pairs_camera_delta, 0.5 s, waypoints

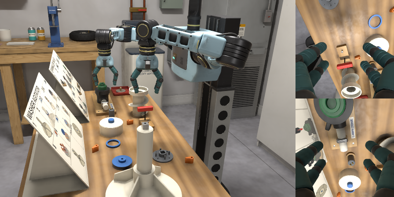R -208 -83 1319, -2 93 36, 99 -3 13, 70, tips 18 -44 131, 19 42 132, -19 43 132, -19 -44 132. L -5 -39 1024, -2 93 37, -100 -1 -3, 59, tips 19 38 131, 19 -38 131, -19 -38 131, -19 38 131. Base. Camera 568, 2 -93 -37

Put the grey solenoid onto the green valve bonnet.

R: position x=+16 y=+13 z=-26 rotation rx=+0.4 ry=-22.5 rz=-8.8 grip=-12 thumb thumb_x=+0 thumb_y=+8 thumb_z=-1 index index_x=+0 index_y=-8 index_z=-1 middle middle_x=+0 middle_y=-8 middle_z=-1 ring ring_x=+0 ring_y=+8 ring_z=-1 | L: position x=+0 y=+0 z=+0 grip=+1 thumb thumb_x=+0 thumb_y=+0 thumb_z=+0 index index_x=+0 index_y=+0 index_z=+0 middle middle_x=+0 middle_y=+0 middle_z=+0 ring ring_x=+0 ring_y=+0 ring_z=+0 | base forward=+0 left=+0 turn_left=+0.0
